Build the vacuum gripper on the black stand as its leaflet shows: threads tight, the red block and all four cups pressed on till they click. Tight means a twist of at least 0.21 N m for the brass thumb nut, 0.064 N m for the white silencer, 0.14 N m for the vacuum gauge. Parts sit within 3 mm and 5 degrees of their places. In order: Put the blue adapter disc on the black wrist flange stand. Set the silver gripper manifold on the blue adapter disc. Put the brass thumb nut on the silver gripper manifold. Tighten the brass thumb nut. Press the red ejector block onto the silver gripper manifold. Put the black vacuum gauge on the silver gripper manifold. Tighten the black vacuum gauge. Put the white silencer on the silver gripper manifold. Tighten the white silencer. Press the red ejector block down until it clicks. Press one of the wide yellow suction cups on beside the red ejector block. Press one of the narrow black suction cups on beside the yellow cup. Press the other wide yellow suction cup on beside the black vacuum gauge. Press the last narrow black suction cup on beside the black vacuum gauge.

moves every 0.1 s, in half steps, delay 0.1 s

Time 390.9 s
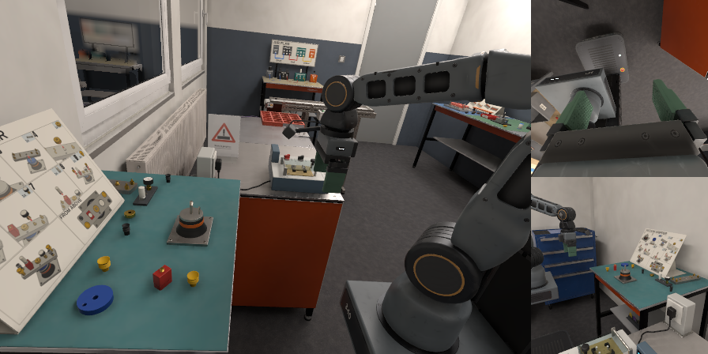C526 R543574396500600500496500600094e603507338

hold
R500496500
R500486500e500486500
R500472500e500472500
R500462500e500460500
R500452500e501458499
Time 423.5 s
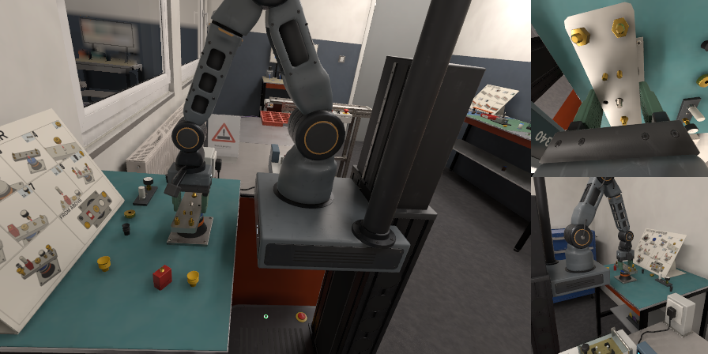C526 R463605402500600500400500495066e499477406

hold
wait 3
R500472500
R496446502500504500496
R472444507501528501500
R444464513500554500491
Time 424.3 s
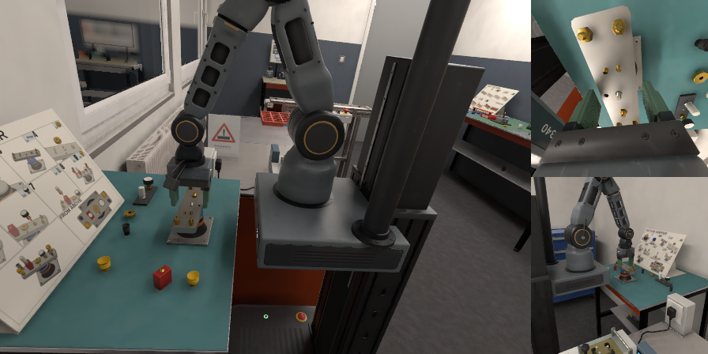C526 R463598402500600500400500498065e506474407

R421492517500574500500
R416514520500580500495
R413526520500582500500
R413526520500580500495
R413526520500582500500
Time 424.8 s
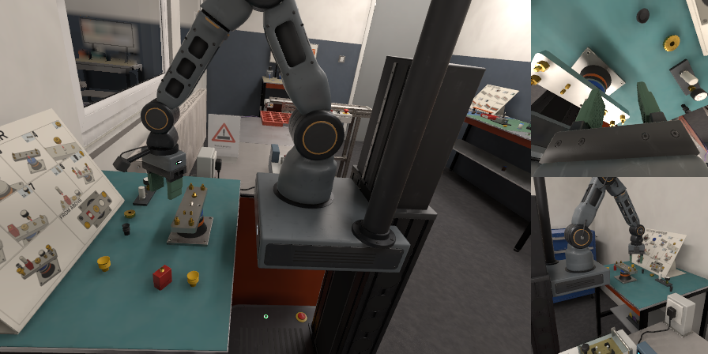C526 R442599407500600500421500562048e491482408

R416526520500582500496
R417532518501580501500
R423538518500574503500
R447546510500550503500
R473548505500524500500
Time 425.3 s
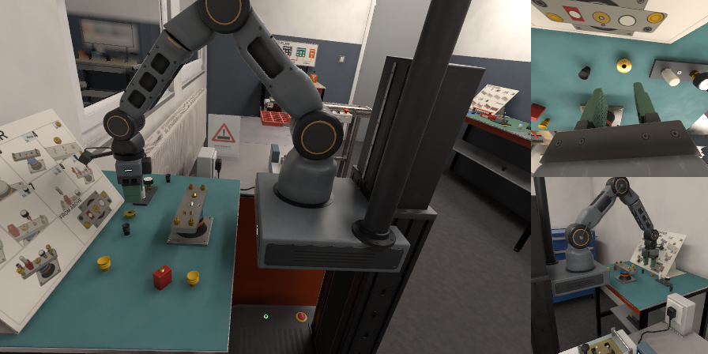C526 R421607411500600500479500598043e476494410

R493532502500508500500
R499512501
hold
hold
R500520500500500500497
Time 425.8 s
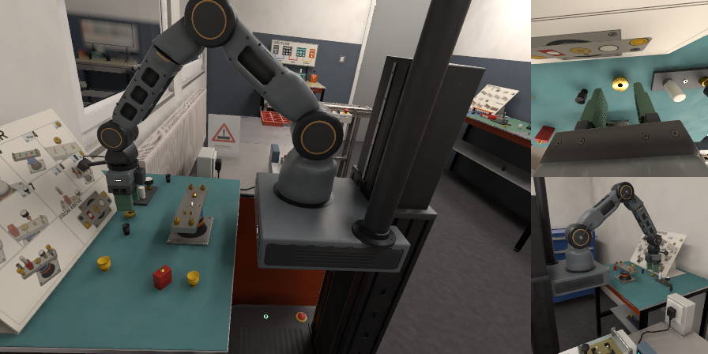C526 R419613412500600500485500599043e473497410

R500538500500500500493
R500544500
R500536500
R501522501
hold
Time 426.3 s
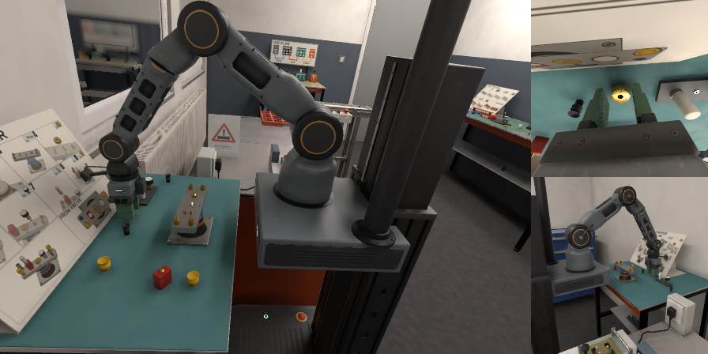C526 R419621412500600500485500599036e470502410

hold
R500500500
hold
hold
hold
R500500500500500500464
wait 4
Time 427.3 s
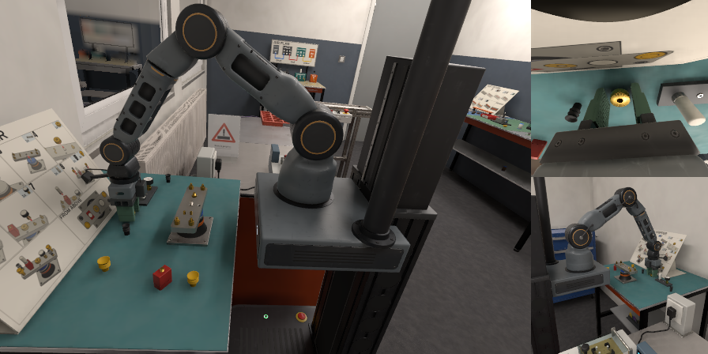C526 R419622412500600500485500599035e469503411

hold
hold
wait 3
R501472499
R508444497500494500500
R538426492500472500500
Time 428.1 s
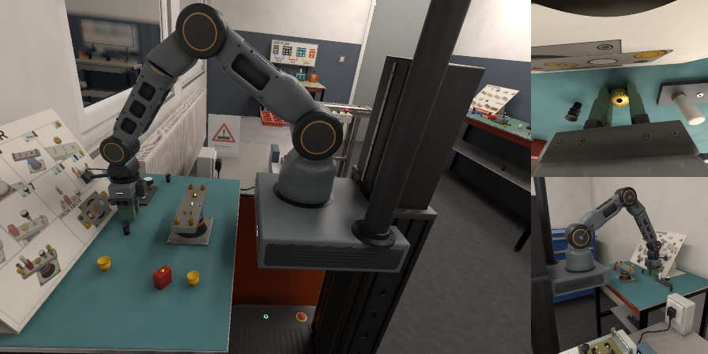C526 R419618412500600500485500599026e472499410

R573428484500448500500
R597436479500432500500
R608444475500424500500
R608450475500422500500
R608452475500422497500
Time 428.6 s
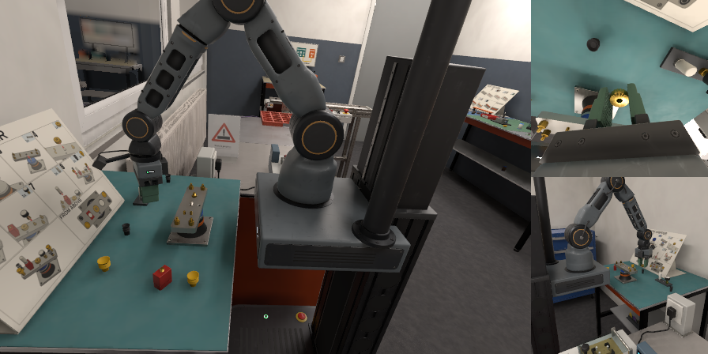C526 R440601407499600500437499578026e493480408

R605456476500424497500
R594466479501432499500
R566490485500452500500
R535512492499474499500
R511524497
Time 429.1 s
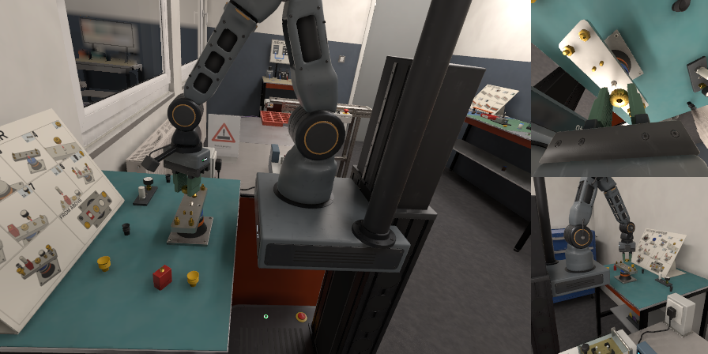C526 R462593402499600500406499535026e510473407

R503522500501496499500
hold
R500504500
R500500500
hold
hold
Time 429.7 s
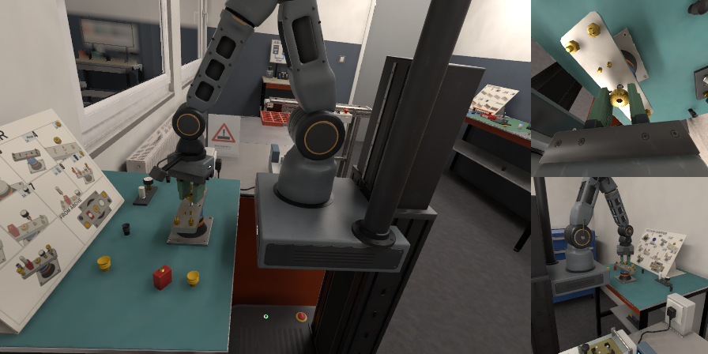C526 R464597402500600500405500530026e507474407

R499502499
R497506497
R499510499
R500510500
R500510500
R500510500
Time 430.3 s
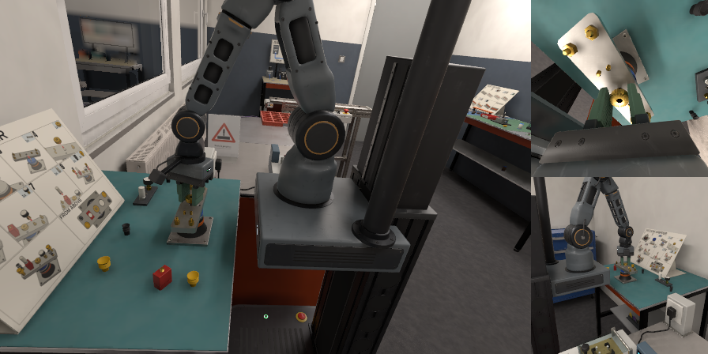C526 R463599402500600500405500530026e504475406

R500506500
hold
hold
R499504499499544501500
R499504499499590501500
R500504497500610500500
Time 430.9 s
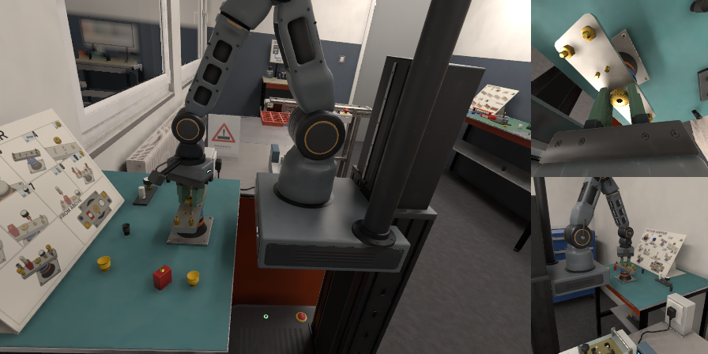C526 R463600402500600500408500540026e504475406

R500504497500610500500
R500504497500612500500
R500504497500612500500
R500504497499614501500
R500504497499612501500
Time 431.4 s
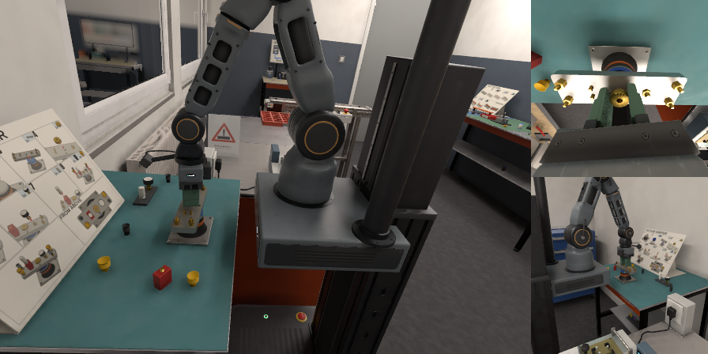C526 R463600402500600500495500600026e504475406

R500504497499610499500
R500504497499610499500
R500504497499612501500
R500504497499612501500
R500504497499612501500
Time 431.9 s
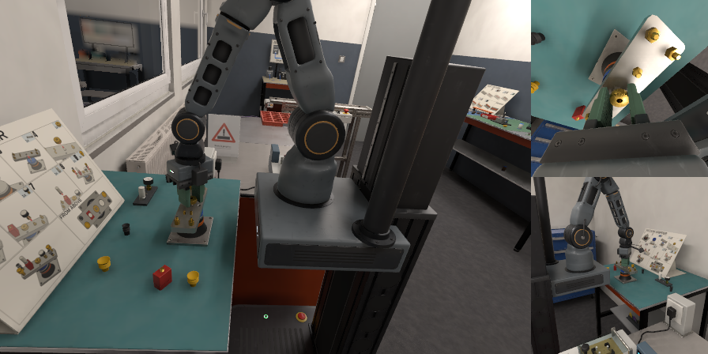C526 R463600402500600500581500559026e504475406

R498504496499612501500
R498504496499612501500
R498504496499612501500
R498504496499614501500
R498504496499612501500
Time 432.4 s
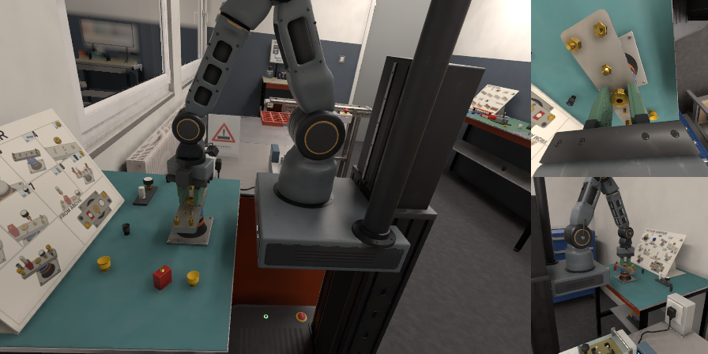C526 R464600402500600500593500463026e504475406

R498504496499612501500
R498504496499606501510
R497504497500568500508
hold
hold
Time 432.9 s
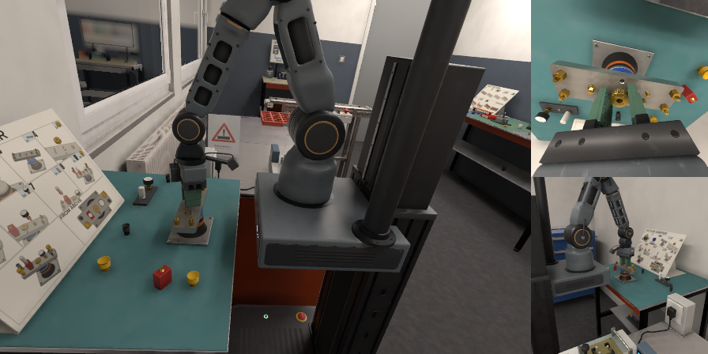C526 R463600402500600500538500407036e503475406

R503498500499494501500
R501498499499456501500
R500500500500414500500
R499500501500392500500
R500500500500390500500
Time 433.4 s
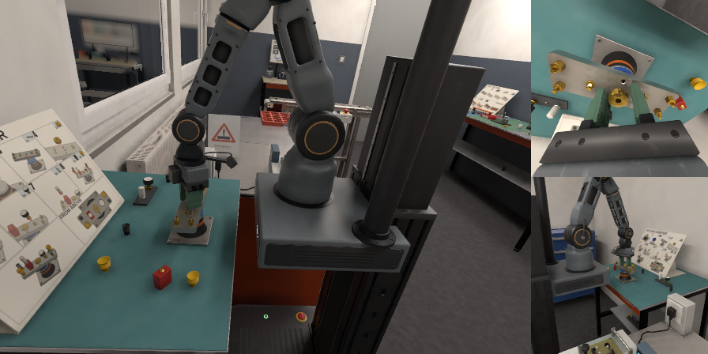C526 R463600402500600500571500430034e503475406

R500498500500390500500
R500500500500388500500
R499500501500388500500
R500500500500390500500
R500500500500390500500
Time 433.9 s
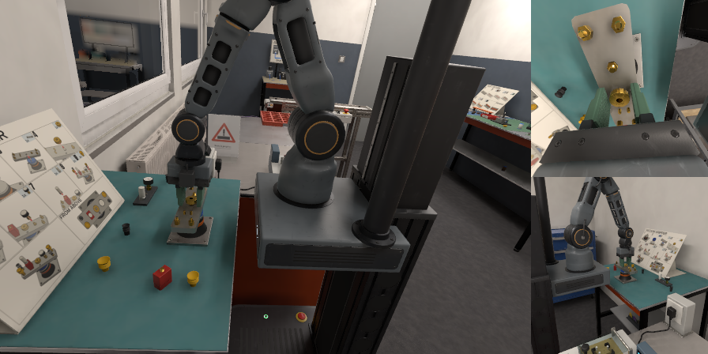C526 R463600402500600500597500523034e503475406

R500500500500390500500
R500500500500390500500
R500498500500390500500
R500498500500390500500
R500500500501388501500
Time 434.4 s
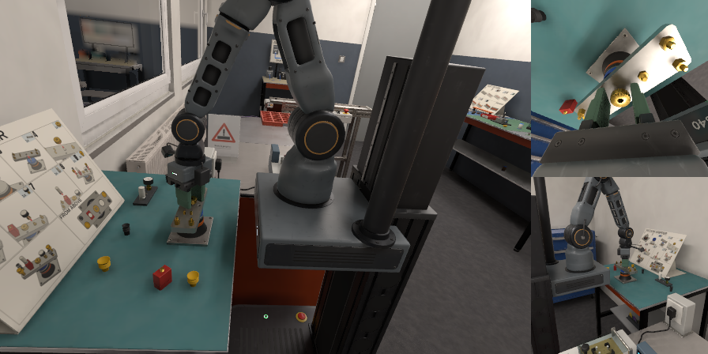C526 R463600402500600500533500594034e504475406

R500500500501388501500
R500500500500390500500
R500500500500388500500
R500500500500390500500
R500500500500388500500
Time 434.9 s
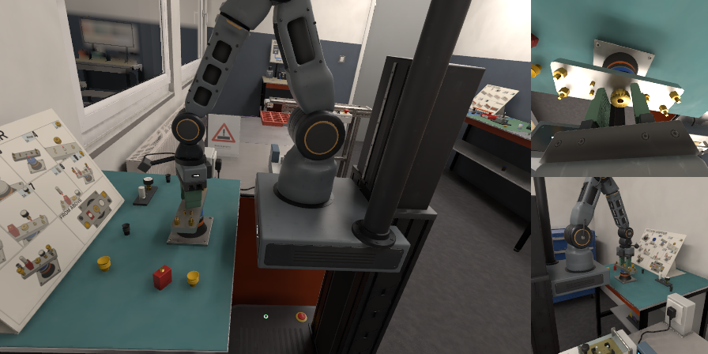C526 R463600402500600500437500578034e504475406

R500500500500390500500
R500500500500390500500
R500500500501390501500
R499498501501390501500
R500498500500390500500
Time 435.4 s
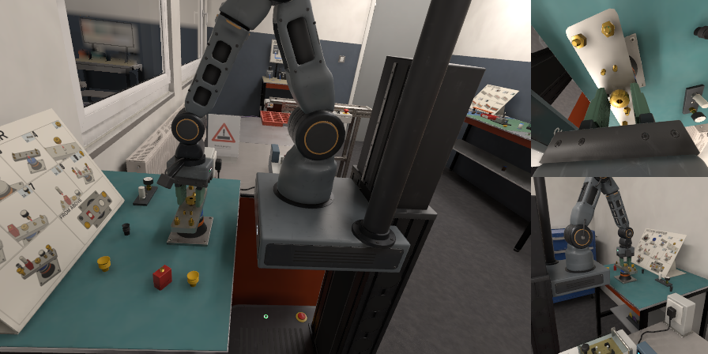C526 R463600402500600500400500499034e504475406

R500500500500388500500
R500500500500388500500
R500500500500388500500
R500500500500396500466
R501500501501424501500
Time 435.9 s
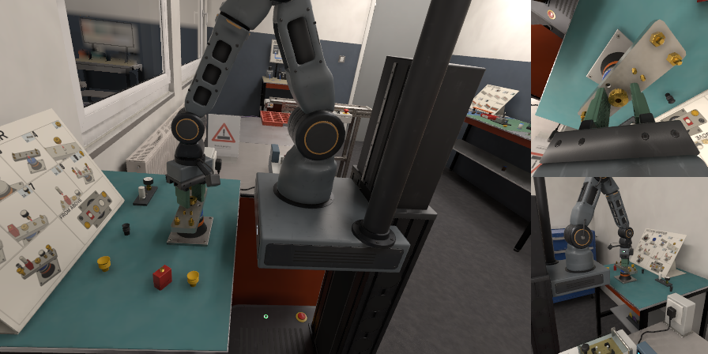C526 R463600402500600500456500410034e504475406

R500500500500454500500
R500500500500482500500
R500500500500494500500
hold
hold
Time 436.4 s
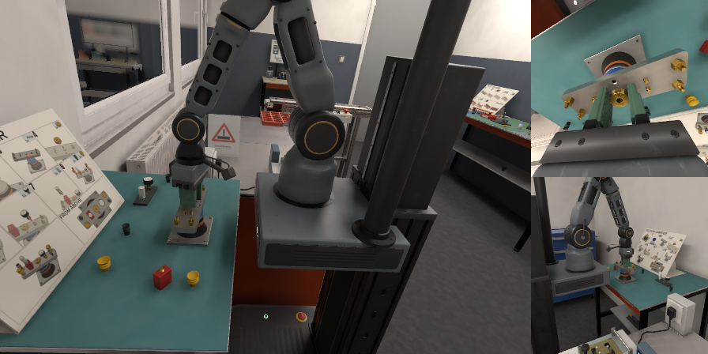C526 R464600402500600500485500401027e504475406

hold
hold
R497500497500546500500
R497500497500592500500
R497500497500614500500
R499500499500616500500
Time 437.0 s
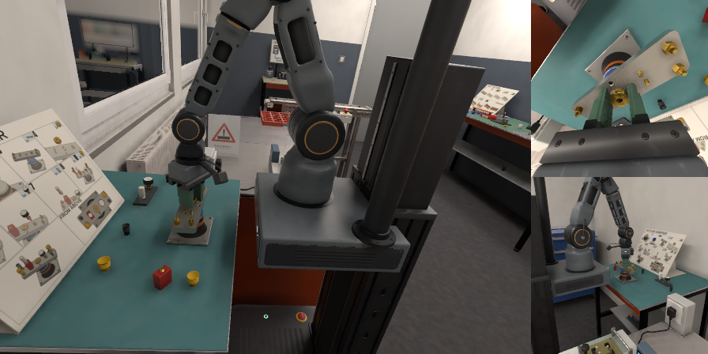C526 R464600402500600500447500415027e504475406

R499500499500616500500
R499500499500614500500
R499500499500614500500
R499500499500618500500
R499502499500616500500
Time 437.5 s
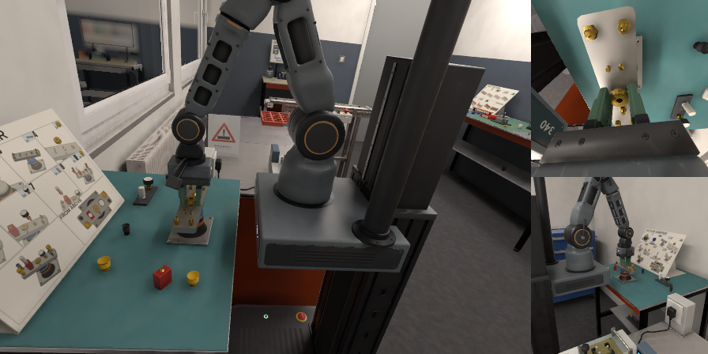C526 R463600402500600500401500513027e504475406

R499502499499614501500
R499502499499616501500
R499502499500616500500
R500502497500616500500
R500502497500614500500
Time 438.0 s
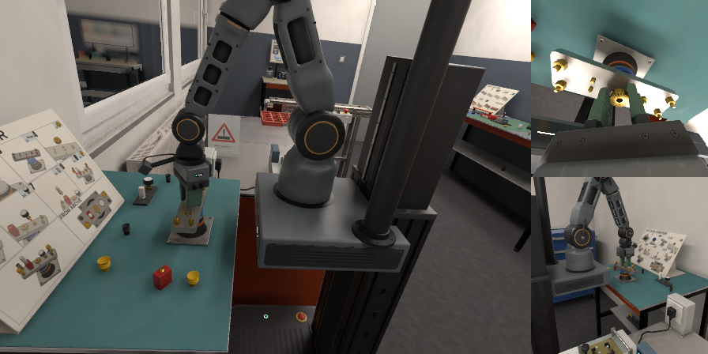C526 R463600402500600500450500587027e504475406

R500502497499616501500
R500502497499614501500
R500502497499614499500
R500502497499616499500
R500502497499616501500
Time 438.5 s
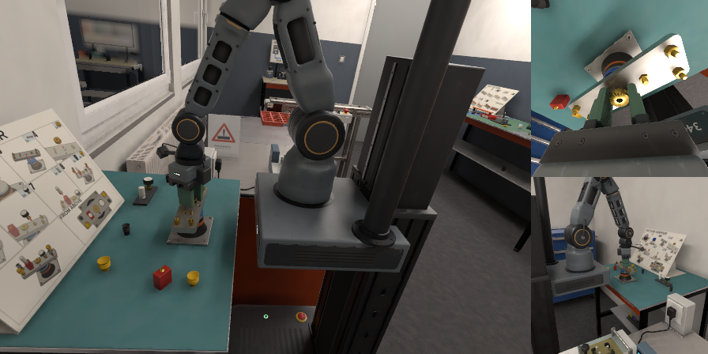C526 R463600402500600500548500588027e504475406

R500502497499616501500
R500502497499616501500
R500502497499614501500
R498502496499616501500
R498502496499616501500
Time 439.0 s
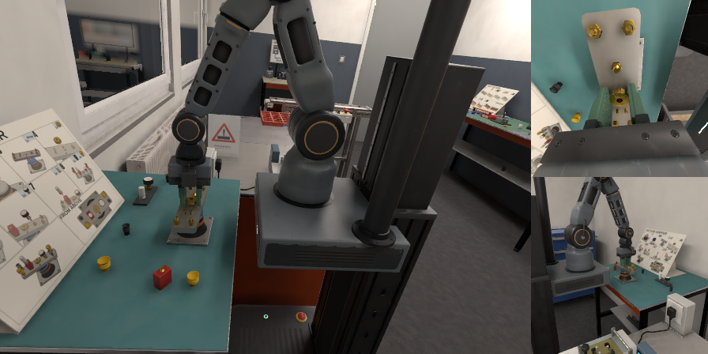C526 R463600402500600500600500505027e504475406

R498502496499616501500
R498502496499616501500
R498502496499616501500
R498502496499608501510
R498502496500570500507
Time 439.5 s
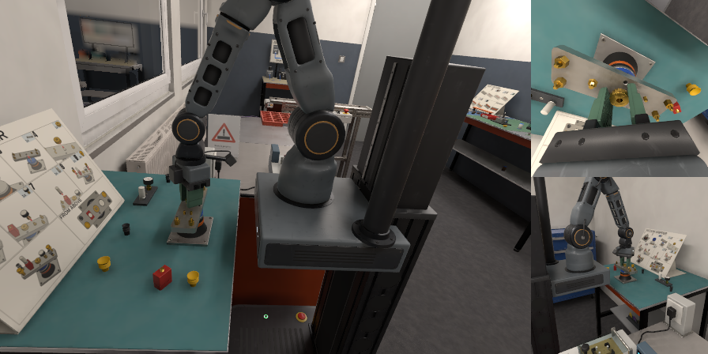C526 R464600402500600500548500412027e503475406

hold
hold
R500500500499494501500
R500500503499456501500
R501500501500416500500
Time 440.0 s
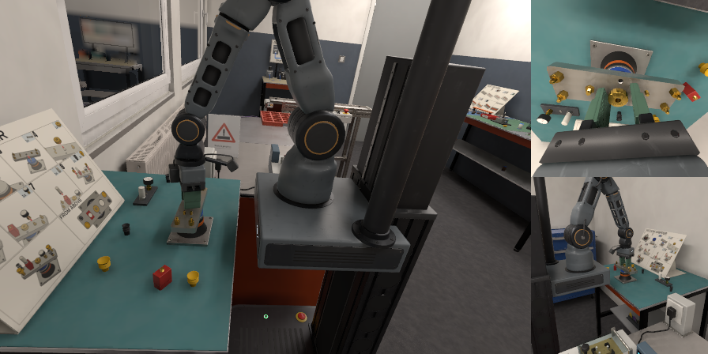C526 R463600402500600500548500412034e503475406

R500500500500394500500
R500500500500390500500
R499500501500388500500
R500500500500388500500
R500500500500388500500
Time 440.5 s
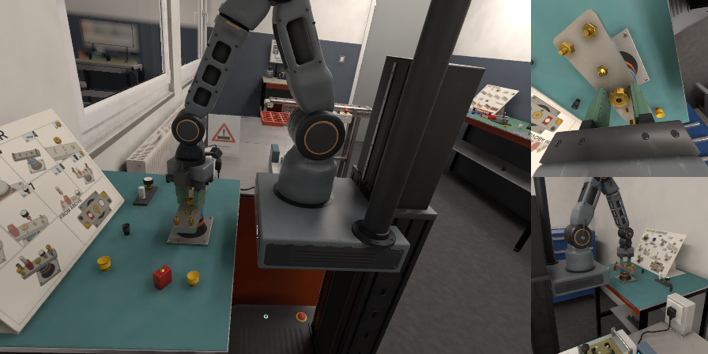C526 R463600402500600500600500492034e503475406

R500498500500390500500
R500498500500390500500
R500500500500388500500
R500500500500390500500
R500500500500388500500
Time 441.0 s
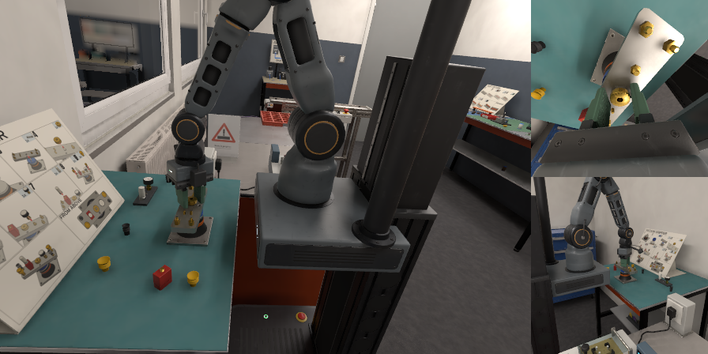C526 R463600402500600500561500579034e503475406

R500500500501388501500
R500500500501388501500
R500500500500390500500
R500500500500390500500
R500500500500390500500
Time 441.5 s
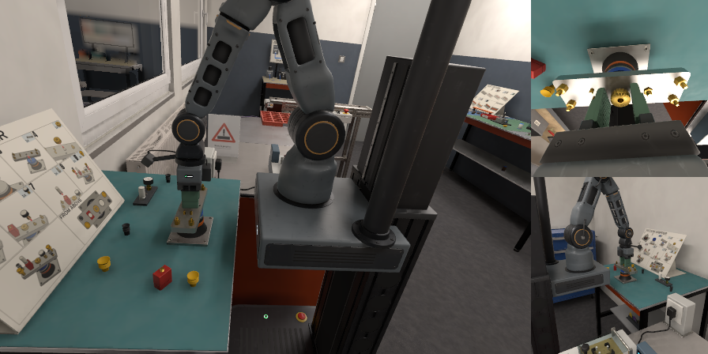C526 R463600402500600500465500594034e503475406

R500500500500388500500
R499500501500390500500
R499500501500390500500
R500500500501388501500
R500500500501390501500
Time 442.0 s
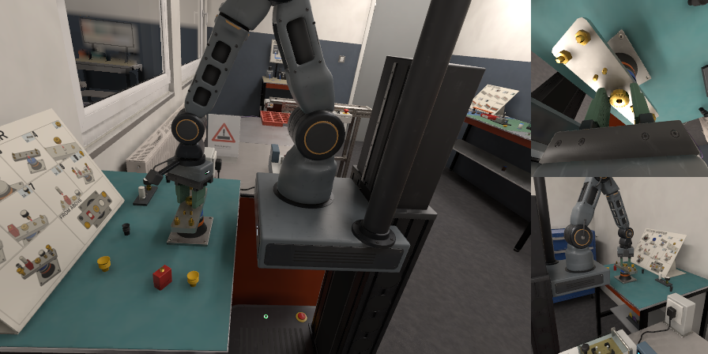C526 R463600402500600499405500530034e503475406

R500498500500388500500
R500498500500390500500
R500500500500388500500
R500500500500390500500
R500500500500388500500
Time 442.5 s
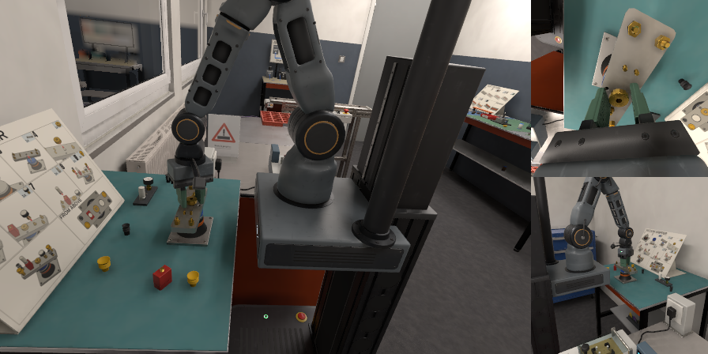C526 R463600402500600499430500428034e503475406

R500500500501394501466
R500500500501424501500
R500500500500454500500
hold
R499500499500494500500
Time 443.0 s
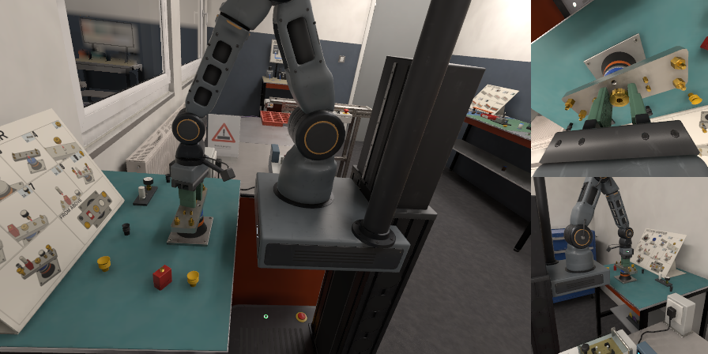C526 R463600402500600500483500402027e503475406

hold
R500500497
hold
hold
R500500497500546500500
R500500497500592500500
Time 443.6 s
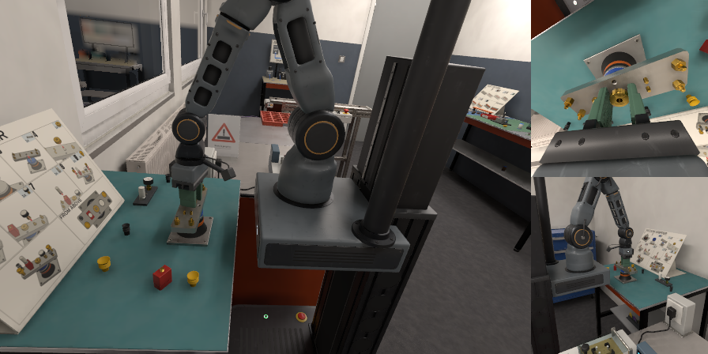C526 R463600402500600500472500404027e504475406

R500500497500612500500
R500500497500616500500
R500500497500616500500
R500500497500614500500
R500500497500614500500
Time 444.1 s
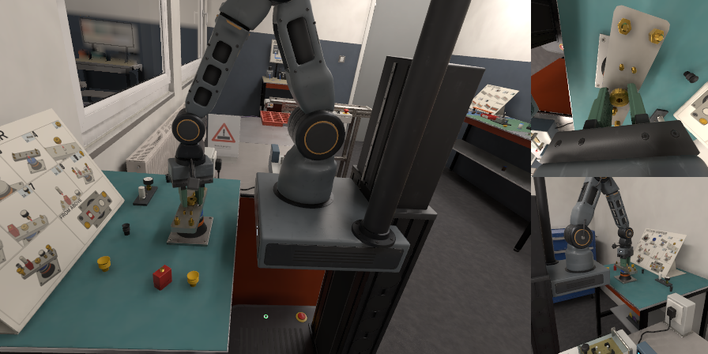C526 R463600402500600500407500463027e503475406

R499500499499616501500
R499500499499614501500
R499500499500616500500
R499500499500616500500
R500502497499616501500
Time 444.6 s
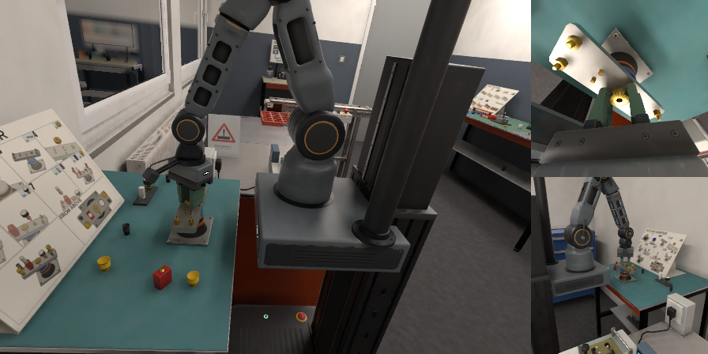C526 R463600402500600500427500568027e503475406

R500502497499614501500
R500502497500616500500
R500502497499616499500
R500502497499616501500
R500502497500614500500
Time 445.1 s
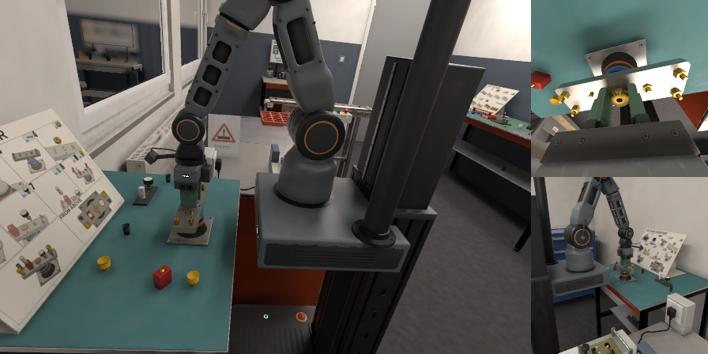C526 R463600402500600500511500599027e503475406

R500502497499614499500
R500502497497616500500
R500502497499616501500
R500502497500616500500
R500502497499614501500
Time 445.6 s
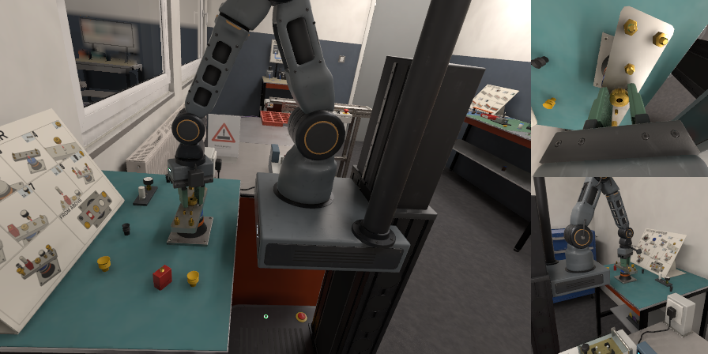C526 R463600402500600500594500534027e503475406

R500502497499616501500
R498502496499616501500
R498502496499616501500
R498502496499614501500
R498502496499614501500
